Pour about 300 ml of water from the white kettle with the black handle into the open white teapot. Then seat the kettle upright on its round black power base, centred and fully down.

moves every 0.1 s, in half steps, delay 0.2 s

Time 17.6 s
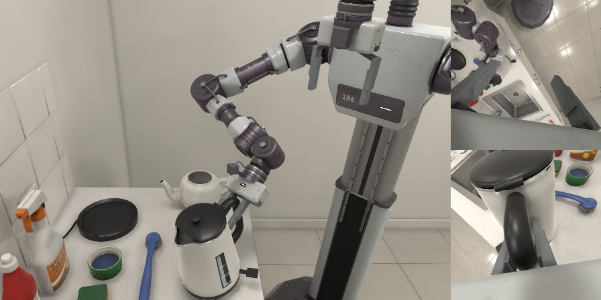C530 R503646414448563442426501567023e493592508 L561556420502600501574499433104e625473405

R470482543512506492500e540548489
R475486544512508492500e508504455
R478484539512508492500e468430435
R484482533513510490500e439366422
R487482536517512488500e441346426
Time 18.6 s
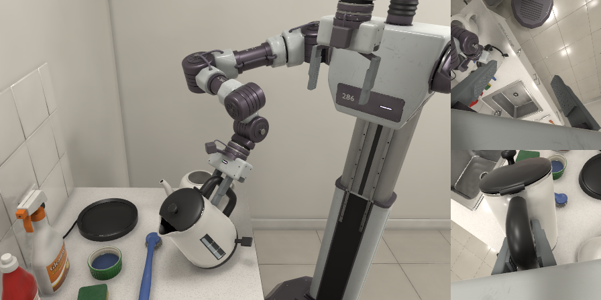C530 R494638426455579458433501575023e487569496 L561556420502600501574499433104e625473405

R519474528512526482500e504428470 Le496504502
R520474526512528482500e505438478
R521474525511528480500e505442481 Le496508505
R522472523511530480500e506440487
R528478523509530479500e509446486
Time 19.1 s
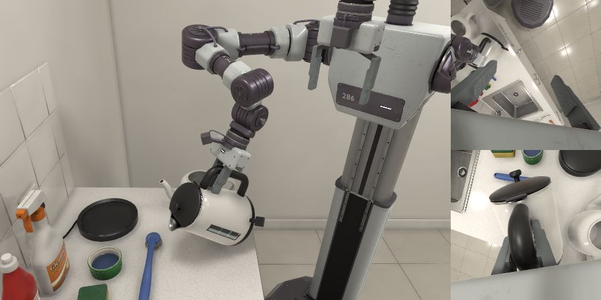C530 R496634434461589476450501587024e486550487 L561556421502600501574499433104e625473405

R528474523506532479500e509446492
R529476524505534481500e508450496
R531478525504534483500e510454498
R532478524503534484500e510456498
R532482524501534486500e508462499
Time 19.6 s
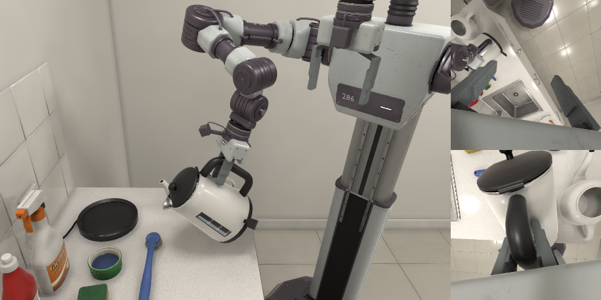C530 R500630439471595491475502597024e488538485 L561556420502600501574499433104e625473405

R532484524500536487500e508464499
R531484525499536489500e507474501
R531486525499536489500e503486505
R533488526498536490500e503488505
R534488525498536490500e507480503
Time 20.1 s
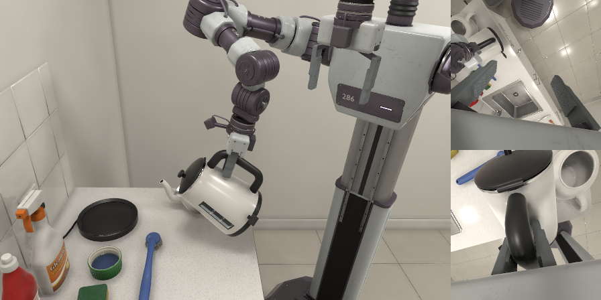C530 R507627444480598499506502600023e490529484 L561556420502600501574499433104e625473405

R534488525498536490500e506476508
R532488524498534490500e500486516
R529488524496532489500e495496525
R526488521495530491500e492500529
R525488520495526491500e492504529
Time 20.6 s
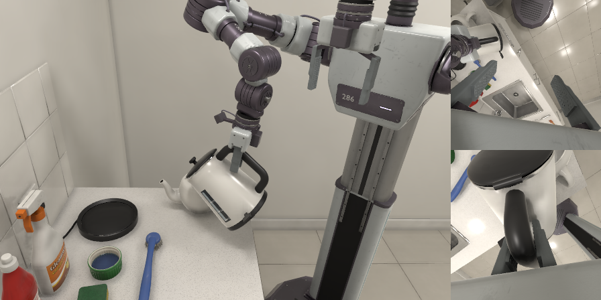C530 R514627450488599502536502593023e490526486 L561556420502600501574499433104e625473405

R522490520496524492500e493502528
R520490516495520493500
R516490513497516495500
R512490507497510497500
R509490508501506496500
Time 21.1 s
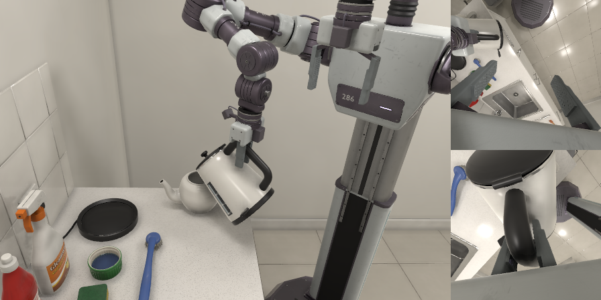C530 R518626455496600500556502583023e488527493 L561556421502600501574499433104e625473405

R507492503501504496500
hold
hold
R504490501502500501500
hold
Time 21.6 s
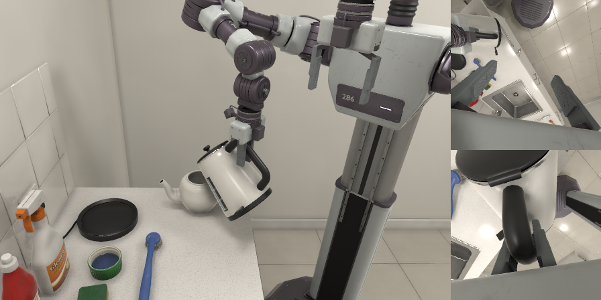C530 R520626456500600499561501579023e488527496 L561556420502600501574499433104e625473405

hold
hold
hold
hold
hold
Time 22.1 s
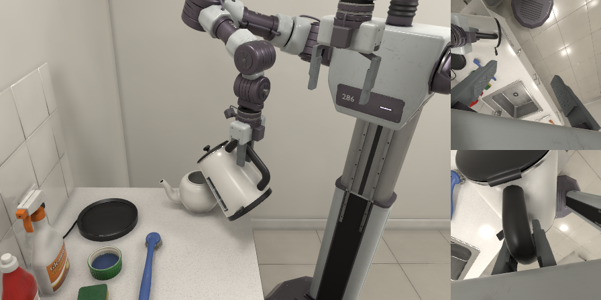C530 R520626456500600500561501579023e488527496 L561556420502600501574499433104e625473405

hold
hold
hold
hold
hold
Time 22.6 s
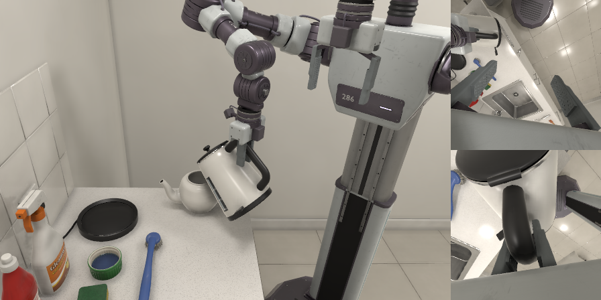C530 R520626456500600500561500579023e488527496 L561556420502600501574499433104e625473405

hold
R504490501501500498500
hold
R506490499498500499500
R506490499498500499500
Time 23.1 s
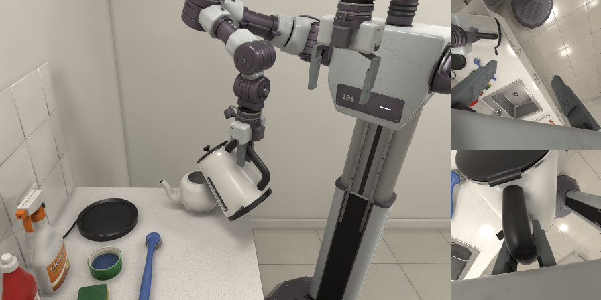C530 R520626456500600500561500579023e488527496 L561556420502600501574499433104e625473405

R506488499497500497500
R504488501497500495500
R503488500495500496500
R503490500495500493500
R503490500495500493500
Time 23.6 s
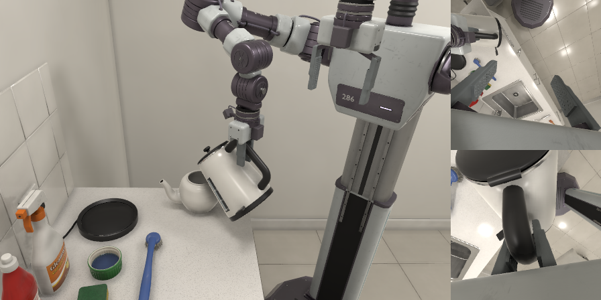C530 R520626456503600498561500579023e487528499 L561556420502600501574499433104e625473405

R506490499495500493500
R504488501495500493500
R504488501495500493500
R503488500495500493500
R503490500494500495500
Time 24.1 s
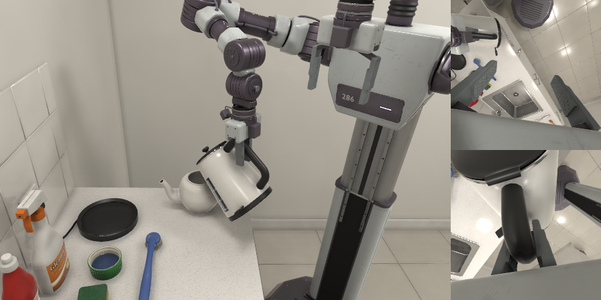C530 R520626456508599494561500579023e486530505 L561556420502600501574499433104e625473405

R502490501494500495500
R502490501497500495500
R503488500498502496500
R503488500497500497500
hold
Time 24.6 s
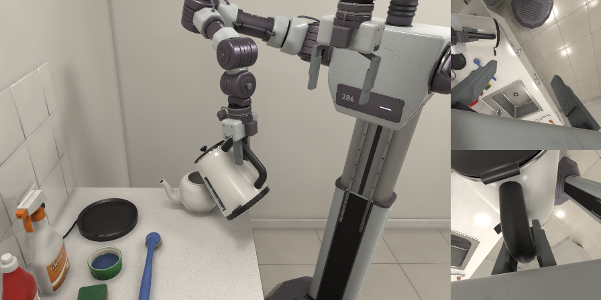C530 R519626456514598489561500580023e485532512 L561556421502600501574499433104e626473405

R504490501498500499500
hold
hold
hold
hold
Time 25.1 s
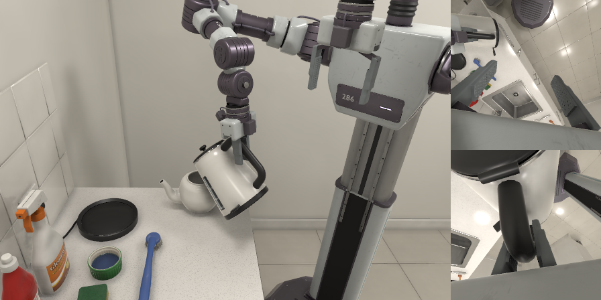C530 R519625456517598487561500579023e485533514 L561556420502600501574499433104e626473405

hold
hold
hold
hold
hold
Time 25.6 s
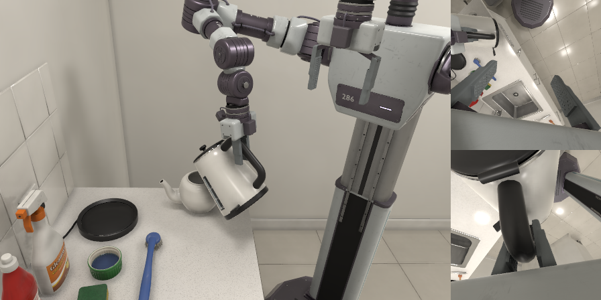C530 R519625456517598487561500579023e485533514 L561556420502600501574499433104e626473405

L506500502502498501460
L506504502503496500460
L506510502504494501460
L506516502507490501462
L506524505512486502500
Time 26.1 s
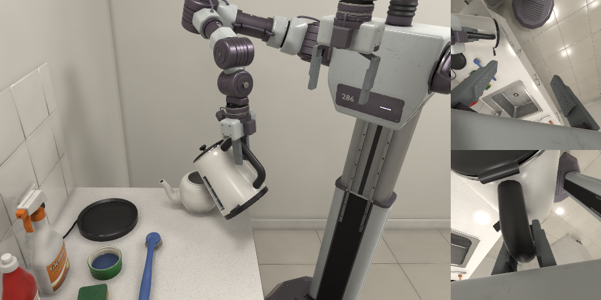C530 R519625456517598487561500579023e485533514 L561556421502600502575500434099e626473404

L506528505514482501500
L506534508516480503500
L506538508519476502500
L505542509520474501500
L502544510522472502500
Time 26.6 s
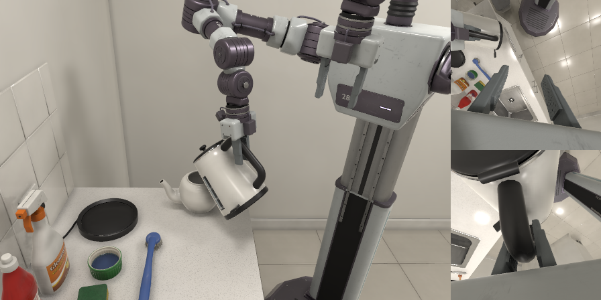C530 R519625456517598487561500579023e485533514 L561562421500599511582506443061e625478396

L501546511522472502500
L501546511523470503500
L501546511523470503500
L501544511523470503500
L500544513524470502500
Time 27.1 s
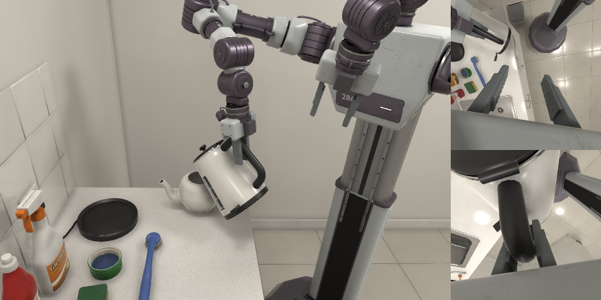C530 R519625456517598487561500579023e485533514 L560573423495596528593515466061e625490381

L497544513524470502500
L497544510523470503500e508556458
L497540507522470502500e512554460
L497538507522470502500e513558462
L495538509523470503500e515564463
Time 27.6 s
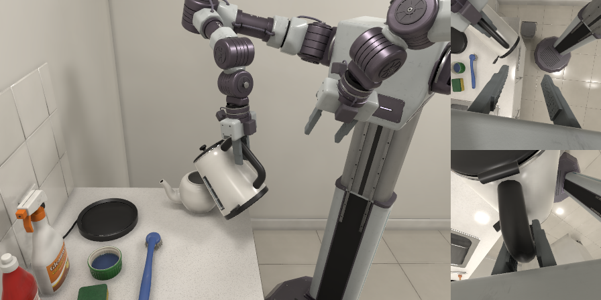C530 R519625456517598487561500579023e485533514 L558584425484589543598520494061e628504369

L495538509523470503500
L494536511523470503500
L490536515523470500500
L486536517523470500500
L480536518523470503500
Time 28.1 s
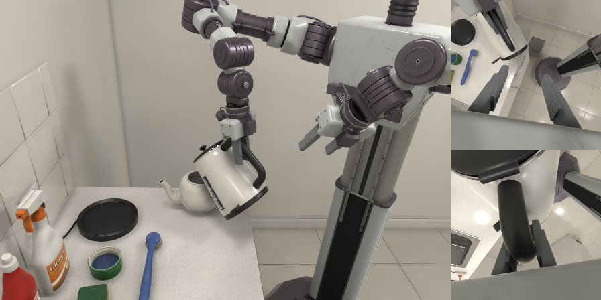C530 R519625456517598487561500579023e485533515 L556593426471579554595520522061e631518361

L478534518523470503500
L476534519523470503500
L477534522522470502500
L475536524522470502500
L473534524522472502500
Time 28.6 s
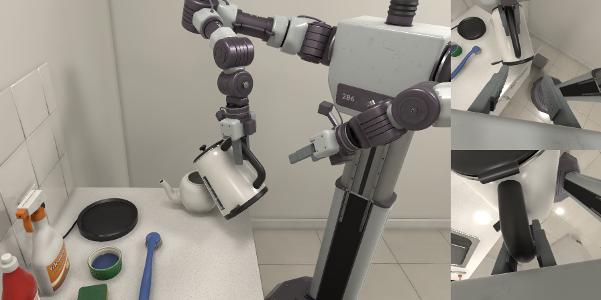C530 R519625456517598487561500579023e485533515 L551602429457569558587515546061e632534356

L473532524520474504500
L473532524519474502500e484564500
L474532525517476504500e481560505
L475530524516480503500e481560508
L475530524513484503500
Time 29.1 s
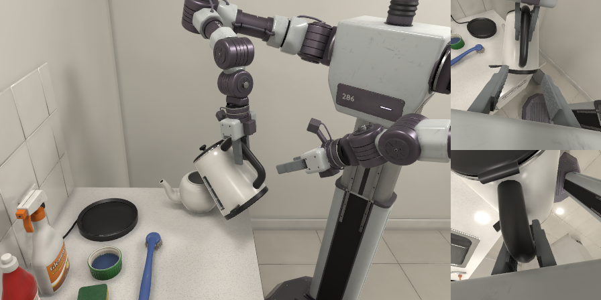C530 R519625456517598487561500579023e485533515 L543611435441557558572505569061e628551355

L474528523509486502500
L474528525507490501500
L473526527504494501500
L473524527
L474524523
